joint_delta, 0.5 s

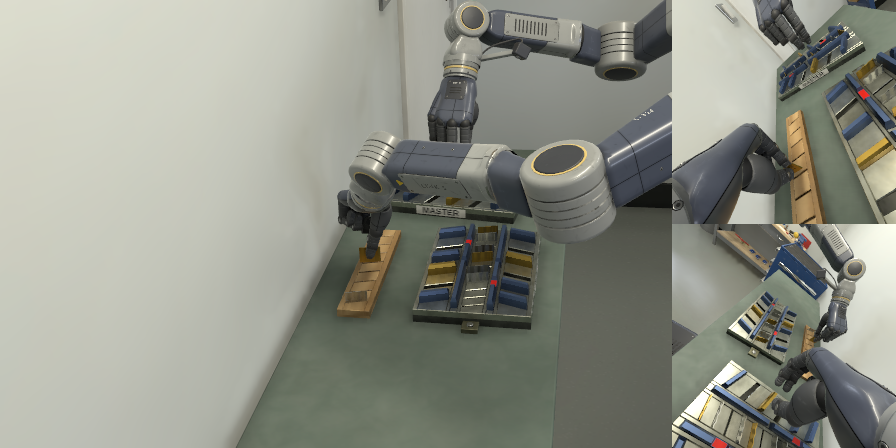R joints 43 59 -63 75 85 -87 -62, 517 -168 102, 0 0 -100, 9 100 0, 16, tips 15 31 125, 24 62 125, 6 62 125, -10 40 66, -22 39 60. L joints 29 73 -90 56 106 -49 -61, 628 89 57, 16 -3 -99, -29 95 -8, 0, tips 15 -41 125, 16 -53 126, 7 -44 68, -9 -40 60, -21 -40 54. Torso joints 646. Base. Camera 305 1344 759, 26 -85 -45, -97 -25 -8

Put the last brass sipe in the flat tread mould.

R499500500498500500499501t500500500i500500500m500500500l500500500 L626518457688459516587500t501488496i502512495m500499496r499499496l500499498 B500500500
